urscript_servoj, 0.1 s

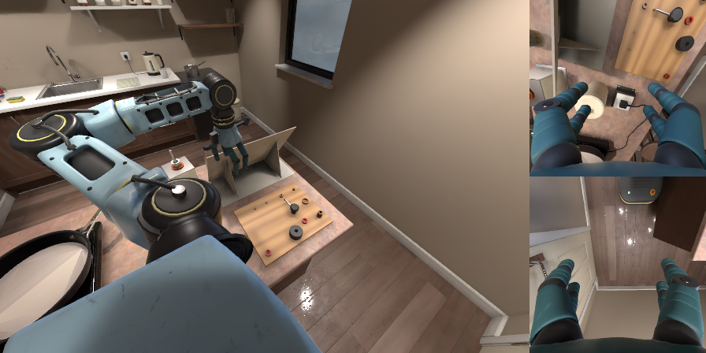R joints -31 147 32 94 -44 76 120, 485 -240 1285, 0 0 -100, 0 100 0, 112, tips 19 -66 131, 19 66 131, -19 66 131, -19 -66 131. L joints 80 126 -73 124 100 -95 105, 237 507 1209, -1 1 -100, 27 -96 -1, 79, tips 18 48 131, 19 -47 131, -19 -48 132, -19 46 131. Torso joints 880. Base. Head 58 45. Camera 95 70 1583, 38 60 -71, 85 -53 0
servoj([-0.5469, 2.5581, 0.5661, 1.6442, -0.7692, 1.3307, 2.0973]) # right
rq_move(0) # right
set_thumb([0.019, -0.066, 0.131]) # right
set_index([0.019, 0.066, 0.131]) # right
set_middle([-0.019, 0.066, 0.131]) # right
set_ring([-0.019, -0.066, 0.131]) # right
servoj([1.4046, 2.2001, -1.2676, 2.1712, 1.7373, -1.6596, 1.8379]) # left
rq_move(74) # left
set_thumb([0.018, 0.048, 0.131]) # left
set_index([0.019, -0.047, 0.131]) # left
set_middle([-0.019, -0.048, 0.132]) # left
set_ring([-0.019, 0.046, 0.131]) # left
set_torso([0.880])
set_base([0.000, 0.000, 0.0000])
set_head([1.0110, 0.7838])

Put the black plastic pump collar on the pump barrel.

servoj([1.3772, 2.0970, -1.2816, 2.2567, 1.7181, -1.6028, 1.9517]) # left
rq_move(80) # left
set_thumb([0.018, 0.047, 0.131]) # left
set_index([0.019, -0.047, 0.130]) # left
set_middle([-0.019, -0.048, 0.131]) # left
set_ring([-0.019, 0.045, 0.131]) # left
set_base([0.000, 0.000, -0.0003])
set_head([1.0086, 0.7838])
